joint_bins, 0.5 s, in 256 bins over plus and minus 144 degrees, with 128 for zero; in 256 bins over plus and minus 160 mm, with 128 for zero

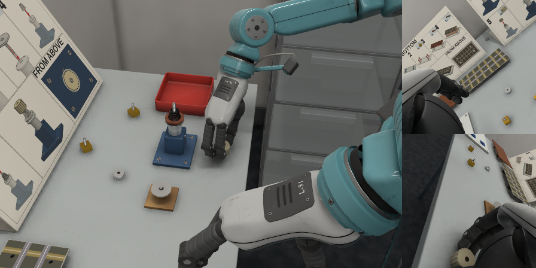R joints 16 43 -27 90 72 -57 -51, 421 -262 17, 0 0 -100, 49 87 0, 23, tips 16 27 125, 24 64 125, 6 66 125. L joints 16 0 -23 139 -11 -115 16, 386 135 228, 0 0 -100, -100 0 0, 96, tips 15 12 123, 21 -106 124, 4 -106 125. Torso joints 368. Base. Camera 427 378 614, 4 -75 -66, -100 -7 1

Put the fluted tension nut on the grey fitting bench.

128 128 128 128 128 128 128 110 127 120 128 128 135 128 128 134 128 128 128 128 128 128 128 128 255 128 128 128 128 128 128 128 128 128 128 128 128 128
